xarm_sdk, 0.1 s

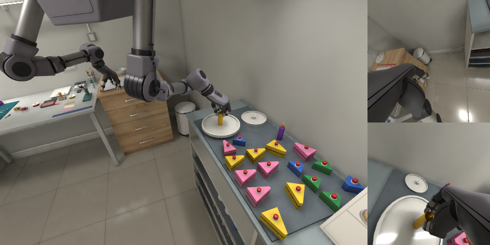R 276 -327 103, 1 0 -100, 30 -95 0, 16, tips 12 31 124, 22 62 125, 5 63 125, -12 42 57, -27 39 52. L 167 305 213, -33 4 -94, -94 5 34, 96, tips 15 12 123, 26 -105 124, 5 -106 125, -16 -106 122, -40 -102 103. Base. Camera -447 -565 604, 68 44 -58, 47 -88 -11
right.set_servo_cartesian([276.2, -326.9, 102.6, -179.9, -0.4, 17.5])
right.set_gripper_position(141)
right.move_thumb(12.2, 31.5, 123.9)
right.move_index(21.8, 62.4, 124.8)
right.move_middle(5.0, 62.5, 125.1)
right.move_ring(-11.7, 41.8, 56.8)
right.move_little(-27.5, 38.9, 51.9)
left.set_servo_cartesian([167.3, 305.2, 212.6, 160.4, 1.4, -93.5])
left.set_gripper_position(850)
left.move_thumb(15.0, 12.0, 123.1)
left.move_index(25.9, -105.4, 124.4)
left.move_middle(5.0, -106.2, 125.3)
left.move_ring(-16.1, -106.3, 121.7)
left.move_little(-39.7, -102.0, 103.2)
base.move(0.0, 0.0, 0.0)

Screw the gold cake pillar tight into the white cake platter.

right.set_servo_cartesian([275.7, -328.4, 102.7, -180.0, -0.2, 12.3])
right.set_gripper_position(11)
right.move_thumb(20.0, 67.4, 106.1)
right.move_index(20.4, 44.7, 118.0)
right.move_middle(5.0, 44.8, 116.4)
right.move_ring(-11.5, 41.8, 56.7)
right.move_little(-27.3, 39.3, 51.4)
left.set_servo_cartesian([167.1, 304.6, 212.5, 160.4, 1.3, -93.5])
